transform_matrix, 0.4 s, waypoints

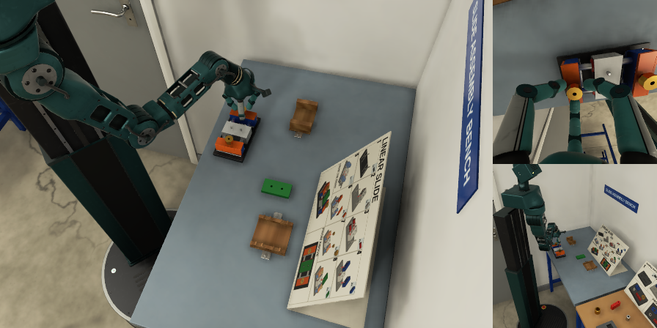R -6 464 75, 0 0 -100, 1 -100 0, 33, tips 0 -25 152, 21 12 152, -21 12 152. Base. Camera 791 78 1128, -49 23 -84, 51 86 -6
matrix: 1.000 0.007 0.000 -0.006 0.007 -1.000 0.004 0.464 0.000 -0.004 -1.000 0.075; gripper: 0.033; thumb: 0.000 -0.025 0.152; index: 0.021 0.012 0.152; middle: -0.021 0.012 0.152
base: 0.000 0.000 0.000

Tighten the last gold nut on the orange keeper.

matrix: 1.000 -0.022 -0.001 -0.006 -0.022 -1.000 0.004 0.464 -0.001 -0.004 -1.000 0.075; gripper: 0.025; thumb: 0.000 -0.021 0.152; index: 0.017 0.010 0.152; middle: -0.017 0.010 0.152
base: 0.000 0.000 -0.001
